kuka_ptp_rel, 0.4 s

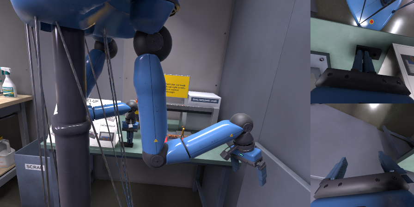R joints 29 0 119 0 -99 -23, 442 -413 134, 31 -17 -94, 12 98 -14, 94. L joints -7 -34 131 0 -97 60, 226 198 39, 0 0 -100, -80 60 0, 8. Torso joints 698. Base. Camera -191 -634 528, 56 79 -25, 82 -56 8

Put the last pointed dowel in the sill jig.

R: PTP_REL {A1 -0.05, A2 0.08, A3 -0.13, A4 -0.03, A5 0.02, A6 0.03}
L: PTP_REL {A1 -2.30, A2 2.81, A3 5.38, A4 -0.36, A5 -6.67, A6 2.18}
L: GRIP(0.0)
